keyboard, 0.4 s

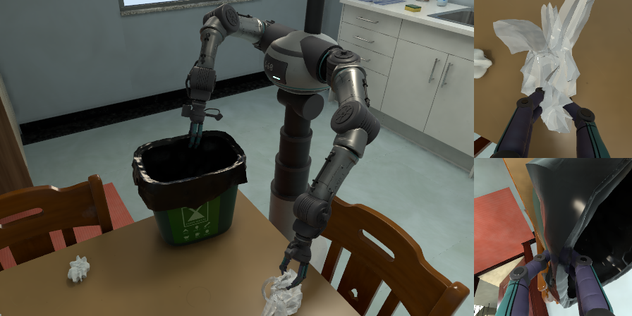R -116 531 864, -17 88 -44, 37 -35 -86, 1, tips 0 -6 97, 8 6 99, -8 6 99. L 122 689 535, -26 87 -42, -76 9 65, 0, tips 0 7 98, 8 -3 98, -8 -3 98. Camera 1505, 0 56 83, 100 -1 0

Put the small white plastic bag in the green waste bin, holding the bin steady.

R> x1 L> a9 r83 w9 e6 l1 thumb 0 -13 -12 index 0 12 -9 middle 0 11 -8
